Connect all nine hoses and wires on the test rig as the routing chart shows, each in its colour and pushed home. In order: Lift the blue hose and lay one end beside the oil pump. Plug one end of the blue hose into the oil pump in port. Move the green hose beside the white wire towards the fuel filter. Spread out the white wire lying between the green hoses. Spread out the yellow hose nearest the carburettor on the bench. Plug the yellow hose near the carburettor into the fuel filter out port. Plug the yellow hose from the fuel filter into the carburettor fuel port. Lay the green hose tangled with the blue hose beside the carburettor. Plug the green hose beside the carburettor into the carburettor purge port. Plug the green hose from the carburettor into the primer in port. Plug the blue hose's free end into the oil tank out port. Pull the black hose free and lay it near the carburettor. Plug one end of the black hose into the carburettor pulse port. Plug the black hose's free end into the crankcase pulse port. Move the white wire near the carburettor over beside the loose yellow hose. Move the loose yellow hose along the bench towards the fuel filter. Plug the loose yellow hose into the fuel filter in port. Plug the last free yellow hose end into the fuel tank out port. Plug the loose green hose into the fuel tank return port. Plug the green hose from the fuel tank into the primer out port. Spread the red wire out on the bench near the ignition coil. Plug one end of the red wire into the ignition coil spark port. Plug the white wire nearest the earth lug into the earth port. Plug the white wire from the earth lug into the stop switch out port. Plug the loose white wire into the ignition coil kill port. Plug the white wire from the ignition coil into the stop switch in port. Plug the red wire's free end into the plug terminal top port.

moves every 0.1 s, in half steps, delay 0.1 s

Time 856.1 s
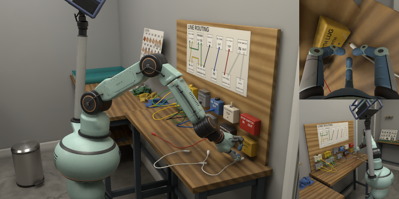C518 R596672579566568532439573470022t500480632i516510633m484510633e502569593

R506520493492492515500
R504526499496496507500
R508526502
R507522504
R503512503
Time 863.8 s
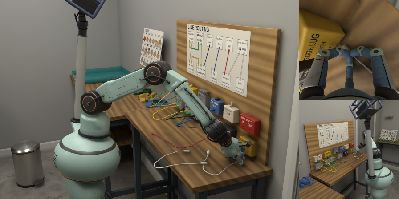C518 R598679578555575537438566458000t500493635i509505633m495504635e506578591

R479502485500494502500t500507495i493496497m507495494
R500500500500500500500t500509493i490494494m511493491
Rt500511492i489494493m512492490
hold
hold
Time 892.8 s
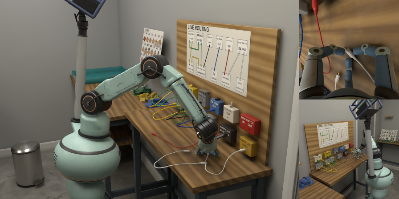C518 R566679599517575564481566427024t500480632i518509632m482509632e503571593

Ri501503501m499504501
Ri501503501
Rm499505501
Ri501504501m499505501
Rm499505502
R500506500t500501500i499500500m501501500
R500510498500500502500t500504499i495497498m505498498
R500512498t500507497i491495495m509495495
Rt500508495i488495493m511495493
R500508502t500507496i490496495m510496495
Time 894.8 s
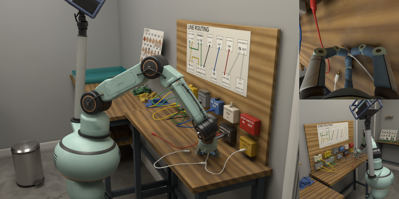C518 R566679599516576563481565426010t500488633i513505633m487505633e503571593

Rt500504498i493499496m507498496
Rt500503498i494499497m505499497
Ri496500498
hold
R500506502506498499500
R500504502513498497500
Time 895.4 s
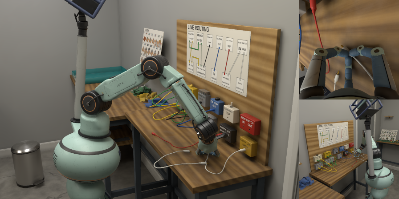C518 R566680599516576564481565427005t500490631i510504631m490504631e503572593

R502502500517500496500
R500500500522500495500i498500500m503500499
R500498500524500493500t500498502i502502503m498503503
R500498500524500493500i502503504
R500500500493500502500i503503504m497503504
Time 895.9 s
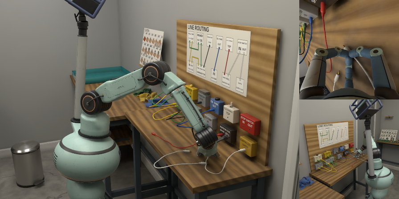C518 R566679599519562576485578439002t500490632i508504631m492504631e504577588

R500504500485500504500
Ri502504502m498503502
Ri500502500m499501500
Ri500502500m499502500
R500502502t500492500i507506500m492506500
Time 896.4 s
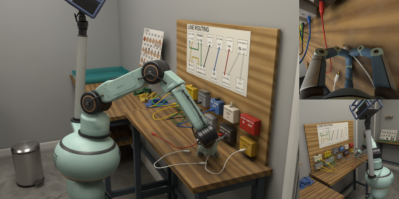C518 R566679599518566573484575436006t500489633i510505633m490505633e504576589

Rt500490500i511509500m489508500
R500500500i512509500m488509500
Ri510508501m490508501
Ri507507502
Rm496505502
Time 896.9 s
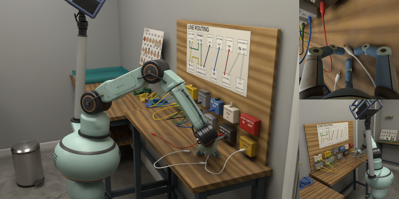C518 R566678599518567572484575435027t500480633i519510631m480510631e504576589

hold
R500506502500500500500i502505502m498504502
R500506508493500502500m499504502
R503506515487500503500i501504503m500504503
R504508517485500504500i500503503
R504508517486500505500i499501502m501502502
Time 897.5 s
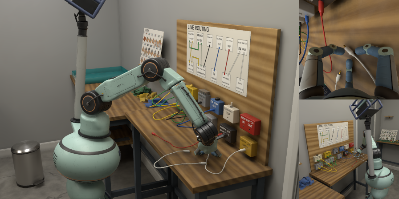C518 R566678599517570570483572432030t500479633i521513632m479512632e503573592

Ri498501501m502501501
R502508507i498500501m502500501
Ri497500500m502500500
Ri497500500m503500500
Ri497500499m503500499
Ri497500499m503499499
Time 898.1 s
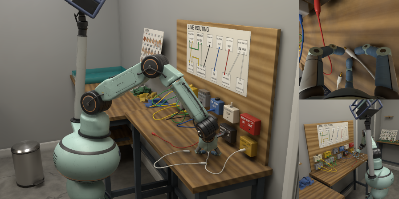C518 R566678601516576563482565427028t500479633i519512634m481512634e503571595

Ri498500499
Ri498500500m502500500
R501506504502498500500m502500500
R501510502502490500500
R501512502502484500500
R501512502502488500500m501502500
Rt500505500i496499501m506499500
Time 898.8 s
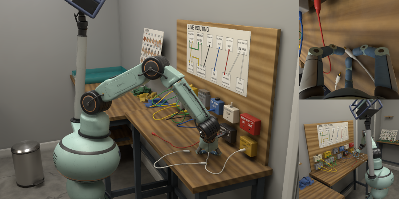C518 R566679601512576564486565426022t500479633i516509632m483508633e504573594

Ri497499501m505499500
Rt500505500i497499501m505499500
Rt500504500i496499500m505500500
Rt500504500
Rt500499500i499502500m502502500
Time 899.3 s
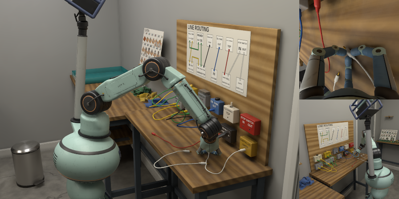C518 R567679601511576565488565425012t500485633i513505632m487505632e505574594

Rt500501498i496500497m505500497
Rt500504496i492498494m509498494
R501506504t500507495i488496492m512496491
hold
hold
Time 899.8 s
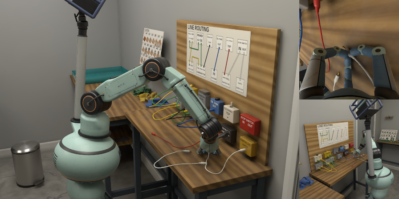C518 R566680601511575565488566426008t500490629i513503631m488503632e505574594

Rt500501500
hold
Rm513498492
R500504502502500499500
R500502502509500498500
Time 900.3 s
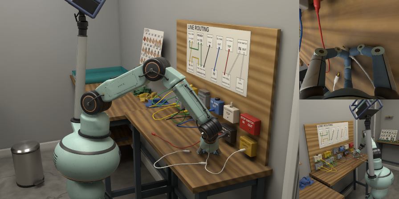C518 R567680602511575565488566426007t500491628i513503631m487502632e505574594

R500500502517500498500i487498492
R502498500521500497500
R502498500524500495500
R500498498524500495500
R500494498521500497500t500500501
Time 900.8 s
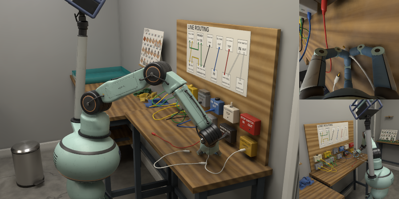C518 R567679602512565575489576436007t500491628i513503631m487502632e506579590

R500490500513500499500
R500486500
R500478500498500500500
R498474501494500501500i487499492
R500476502491500502500
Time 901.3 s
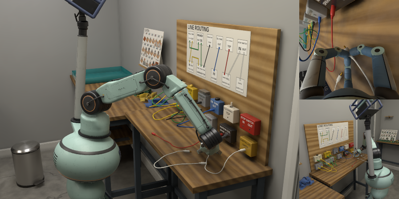C518 R567675602513558580491581443007t500491629i513503631m487502632e506580588

R501482502491500502500
R502488500
R500492500m514499492
hold
hold
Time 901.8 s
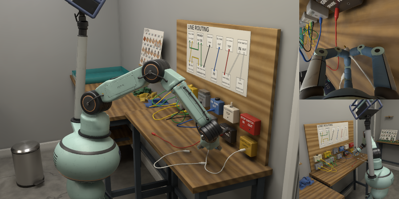C518 R567671602513562577490578439007t500491629i512503631m488502632e504575590

hold
hold
hold
Rm513500492
hold
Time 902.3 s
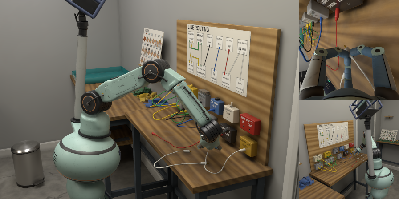C518 R567671602513562577490578439006t500491629i512504631m488502631e504575590

R501494496500504500500t500502499i489497493m511498493
R501486488500510500500
R504476476500518500500
R506466468502526499500t500501499
R511456462502534499500
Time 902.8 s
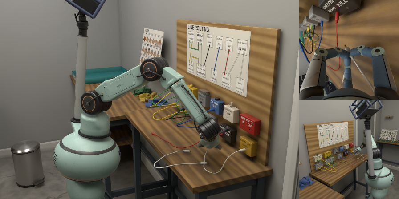C518 R568668599518562576485578440006t500492629i512504631m488502631e502572590

R517448455502540499500m511499493
R524444450502546499500m511500493
R529444447502548499500i490494493m511501494
R537446449502548499500i490494492
R545448449500548498500m511502494
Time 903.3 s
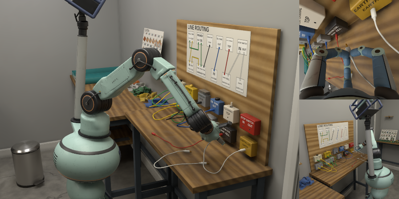C518 R573656588544560567467580450005t500492628i511506632m489500631e493561589

R552454455500546498500
R557464460500546498500i490493491
R560478473501540496500
R562492490501530496500m511503494
R553500501500518498500
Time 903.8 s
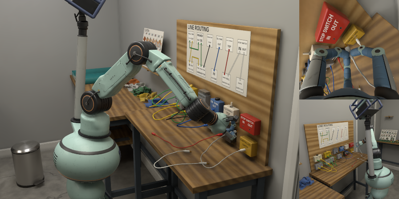C518 R589643575570558541450581471005t500492628i512505632m489500630e490556593

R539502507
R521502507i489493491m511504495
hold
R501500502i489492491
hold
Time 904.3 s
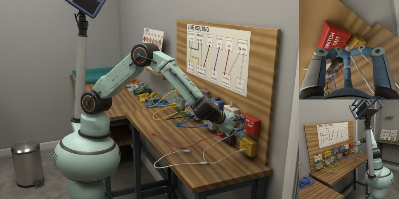C518 R597643575574557536448582475005t500492628i512505632m489500630e493558595

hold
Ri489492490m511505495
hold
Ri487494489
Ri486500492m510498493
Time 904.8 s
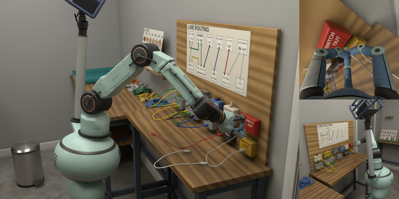C518 R598643575574557536448582475006t500492628i514503632m489501631e493558595

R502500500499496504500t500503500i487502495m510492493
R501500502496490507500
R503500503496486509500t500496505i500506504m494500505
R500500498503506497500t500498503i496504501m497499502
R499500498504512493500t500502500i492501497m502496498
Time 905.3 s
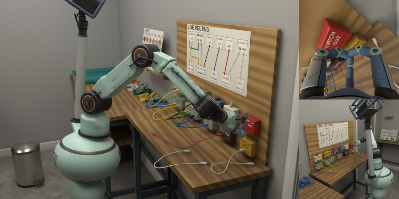C518 R598643576569561539447579470000t500493629i510500630m496505630e494559594

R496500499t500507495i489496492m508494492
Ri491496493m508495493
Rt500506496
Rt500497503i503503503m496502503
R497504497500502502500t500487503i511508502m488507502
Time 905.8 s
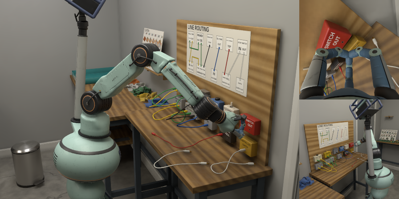C518 R598643575573558536448581474000t500492630i506503630m494503630e493558595

R494516490496506507500t500487503i511507502
R490528483495512513500t500491500m491505501
R483536477492516517500i504502501
R481542477491518520500
R484544480493518521500
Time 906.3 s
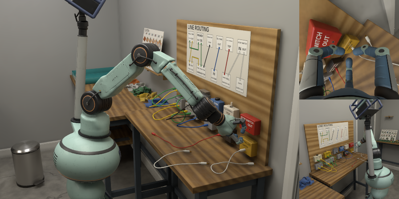C518 R596648572571564530441577476023t500480633i517509632m483510632e493558595

R487544485494514517500
R490546489495510511500
R495542495499506506500
R499536498
R500524498
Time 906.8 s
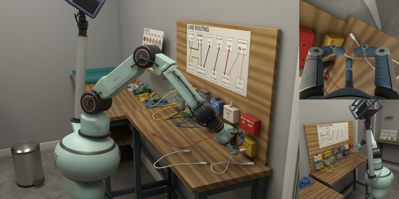C518 R592661568563575518427566481024t500480632i517510633m482510633e495561595

hold
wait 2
R500500500
hold
hold
R516508500500502502500
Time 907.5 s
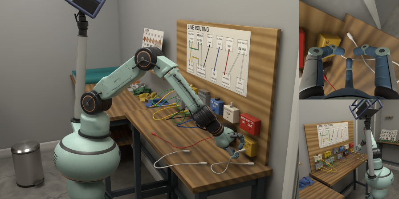C518 R592664567563575518427566481024t500480632i517510633m482510633e497562594

R533514500
R546522499498504500500
R552526498499506498500
R554528499500506500500
R549530500500506500500
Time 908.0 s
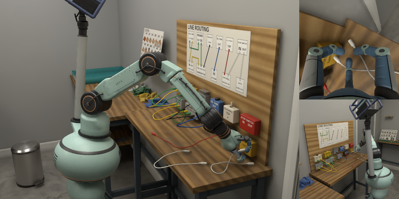C518 R599668567563576516426565482024t500480632i517510633m482510633e502569594

R533532502
R512530503
R501526502
R499524504
R501516502
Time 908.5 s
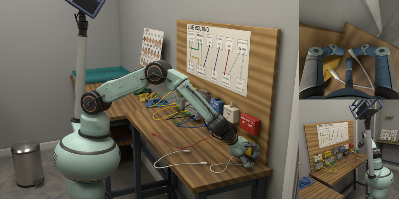C518 R608677567564576514426565484024t500480632i517510633m482510633e507578593

R500506502500502500500
hold
R500500500
hold
hold
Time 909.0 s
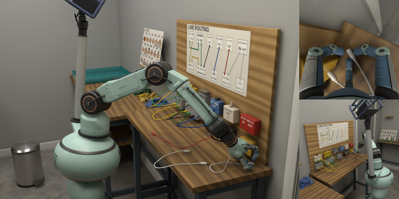C518 R608679568564576513426565485024t500480632i517510633m482510633e507579594

R500502500500508500500
R502504500500516498500
R501506502499520498500
R501508502498520500500i500502500
hold
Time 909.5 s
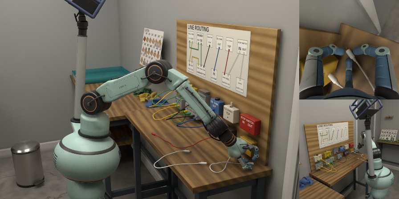C518 R608679568566575506425566493024t500480632i518509633m483509632e507577595

R504508501500504500500m499502500
Rt500505500i496499500m504499500
Rm503499501
Rt500505500
Rt500504500i496499500m504499501
